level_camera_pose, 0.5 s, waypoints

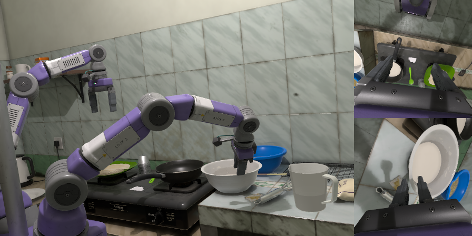R 187 343 1186, -7 85 53, -11 -53 84, 25. L -311 94 1382, 0 100 0, -84 0 54, 94. Camera 459, -1 12 99, 99 11 0
R547586547493585553489447584025 L422523595500600500416500554094

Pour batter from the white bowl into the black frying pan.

R547587547493585553489447584050
